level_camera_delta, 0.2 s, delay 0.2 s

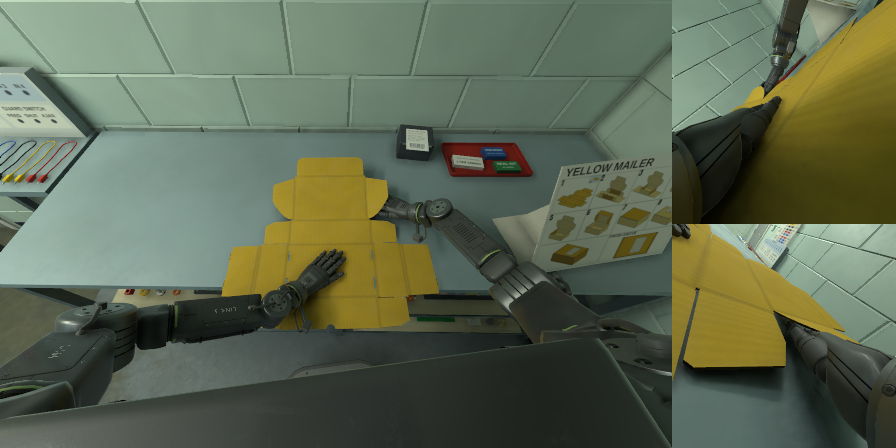R 162 690 475, -25 95 19, -75 -31 58, 25, tips 47 87 62, 23 120 82, 4 129 86, -15 122 82, -33 103 72. L -28 706 270, 28 90 32, -60 43 -68, 26, tips 46 -88 61, 22 -123 79, 3 -131 83, -15 -124 79, -34 -104 71. Base. Head -7 56. Camera 1459, 0 83 55, 100 0 0

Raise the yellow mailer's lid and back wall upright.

R502449511490483484501t500500500i500501494m500500500r500500500l500500500 L498511499497501503496t502503504i502505506m502507508r502505506l501502501 B500500500
